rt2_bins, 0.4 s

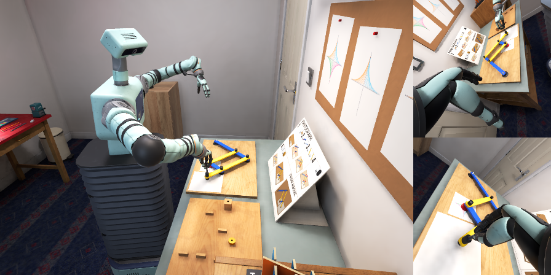R 390 -178 97, 3 4 -100, 64 77 5, 0, tips 12 33 104, 18 42 104, 4 46 105. L 420 369 273, 0 0 -100, -50 87 0, 81, tips 13 10 103, 18 -89 104, 3 -90 105. Base. Camera 348 -1105 734, 5 88 -46, 100 -8 -5

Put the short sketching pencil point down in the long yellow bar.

0 127 128 120 128 128 128 254 128 128 128 128 128 128 128 128 128 128 128 128 128 128 128 0 128 128 128 128 128 128 128 128 128 128 128 128
